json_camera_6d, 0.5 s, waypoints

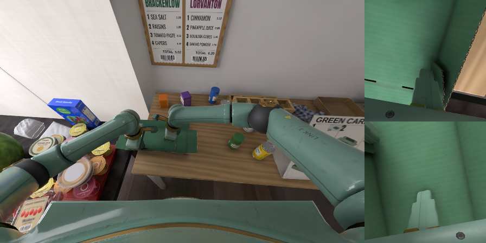R -87 85 646, -35 53 77, 4 -81 58, 0. L -200 122 609, 0 59 81, -6 81 -58, 0. Base. Head 0 54. Camera 591, 0 -58 -81
{"right": {"position": [-0.087, 0.085, 0.646], "rotation": [-0.938, -0.232, -0.259, 0.042, -0.815, 0.578], "gripper": 0.000}, "left": {"position": [-0.200, 0.122, 0.609], "rotation": [0.998, 0.045, -0.033, -0.055, 0.810, -0.584], "gripper": 0.000}, "base": [0.000, 0.000, 0.000], "head": [-0.001, 0.948]}

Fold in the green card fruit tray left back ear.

{"right": {"position": [-0.086, 0.091, 0.653], "rotation": [-0.940, -0.229, -0.253, 0.042, -0.813, 0.581], "gripper": 0.000}, "left": {"position": [-0.245, 0.103, 0.624], "rotation": [0.998, 0.044, -0.033, -0.055, 0.809, -0.586], "gripper": 0.000}, "base": [0.000, 0.000, 0.000], "head": [-0.001, 0.947]}
